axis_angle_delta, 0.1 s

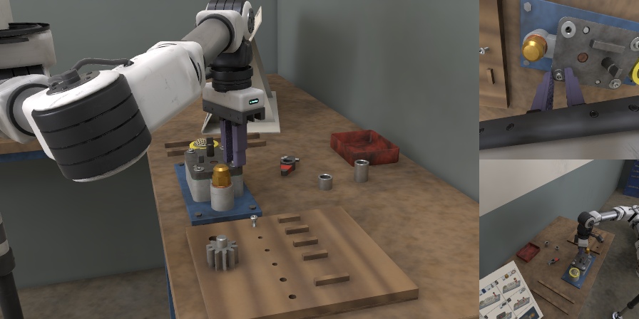R 572 -41 80, 0 0 -100, -39 92 0, 18. Base. Camera 400 -822 383, 21 91 -36, 97 -24 -3

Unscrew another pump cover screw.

position: 0.0 0.0 0.0; rotation: 0.00 0.00 -1.00 27.2
base: 0.0 0.0 0.0
